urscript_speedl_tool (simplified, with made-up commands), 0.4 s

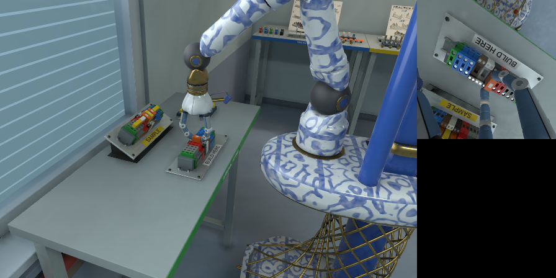R -15 477 866, 3 99 10, -32 10 -94, 91, tips 0 -118 121, 20 7 149, -20 7 149. Base. Camera 551, 2 49 87, 100 -4 0

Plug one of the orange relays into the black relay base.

speedl(in_tool([0.000, 0.000, 0.000, 0.00, 0.00, 0.00]), a=5)
rq_move(59)
set_thumb([0.000, 0.000, 0.000])
set_index([0.066, 0.027, 0.007])
set_middle([-0.061, 0.024, 0.007])
set_base([0.000, 0.000, 0.000])
